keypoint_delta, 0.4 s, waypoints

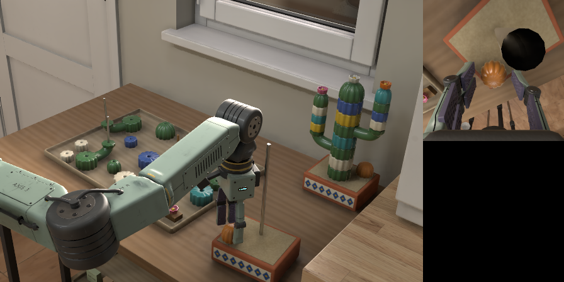R 63 772 977, 0 100 0, 31 0 -95, 56. Base. Camera 860, 1 50 86, 100 -3 0

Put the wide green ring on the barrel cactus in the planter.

R456469513511500516516499490
